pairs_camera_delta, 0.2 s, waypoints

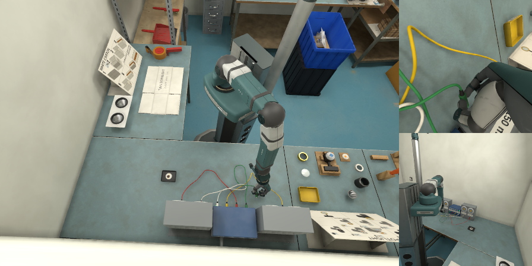R 328 361 1198, -43 78 45, 89 28 37, 3, tips 19 34 107, 18 57 108, 7 46 62. Base. Camera 1267, 1 -47 -88

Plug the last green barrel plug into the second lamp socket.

position x=+22 y=+16 z=-5 rotation rx=+1.1 ry=-1.5 rz=-1.4 grip=-3 thumb thumb_x=+1 thumb_y=+16 thumb_z=-9 index index_x=+3 index_y=-14 index_z=-9 middle middle_x=+0 middle_y=+0 middle_z=+0 | base forward=+0 left=+0 turn_left=+0.0
